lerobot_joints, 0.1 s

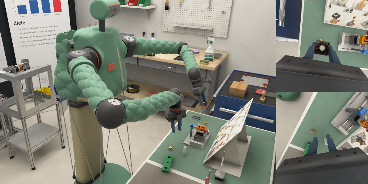R joints 85 38 -102 123 -110 79 -54, 623 -61 119, 14 0 -99, 62 78 9, 30. L joints 72 66 -85 128 -126 72 62, 670 291 152, 43 -4 -90, -8 -100 1, 41. Torso joints 772. Base. Camera 1041 -1223 900, -46 79 -41, 86 51 1
{"right_j1.pos": 85.5, "right_j2.pos": 38.4, "right_j3.pos": -102.1, "right_j4.pos": 122.9, "right_j5.pos": -109.9, "right_j6.pos": 78.7, "right_j7.pos": -53.5, "right_grip.pos": 27, "left_j1.pos": 71.6, "left_j2.pos": 66.0, "left_j3.pos": -85.0, "left_j4.pos": 128.4, "left_j5.pos": -125.9, "left_j6.pos": 72.2, "left_j7.pos": 62.3, "left_grip.pos": 37, "t1.pos": 771.6, "forward.pos": 0.0, "left.pos": 0.0, "turn_left.pos": 0.0}

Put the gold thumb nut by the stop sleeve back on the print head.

{"right_j1.pos": 86.6, "right_j2.pos": 39.3, "right_j3.pos": -105.4, "right_j4.pos": 122.2, "right_j5.pos": -107.6, "right_j6.pos": 76.1, "right_j7.pos": -80.7, "right_grip.pos": 27, "left_j1.pos": 72.9, "left_j2.pos": 60.8, "left_j3.pos": -86.0, "left_j4.pos": 127.5, "left_j5.pos": -126.7, "left_j6.pos": 75.1, "left_j7.pos": 66.5, "left_grip.pos": 32, "t1.pos": 772.6, "forward.pos": 0.0, "left.pos": 0.0, "turn_left.pos": 0.0}
